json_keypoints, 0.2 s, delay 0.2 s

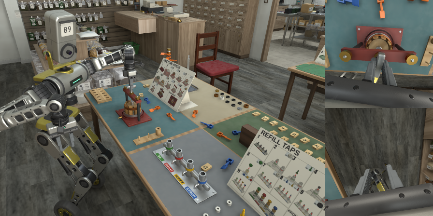R 326 -419 182, 0 0 -100, -62 -79 0, 38. L 374 183 218, 0 0 -100, 61 -80 0, 16. Base. Camera 960 -1083 817, -25 84 -48, 96 29 0
{"right": {"points": [325.8, -418.3, 302.3, 344.0, -395.7, 182.3, 307.9, -441.6, 182.4]}, "left": {"points": [374.1, 182.1, 337.9, 385.1, 168.3, 217.9, 363.4, 196.8, 218.0]}, "base": [0.0, 0.0, 0.000]}

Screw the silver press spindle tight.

{"right": {"points": [326.0, -418.4, 302.3, 344.2, -395.9, 182.3, 308.0, -441.8, 182.4]}, "left": {"points": [373.9, 180.9, 335.7, 370.5, 165.8, 215.8, 377.1, 196.0, 215.7]}}
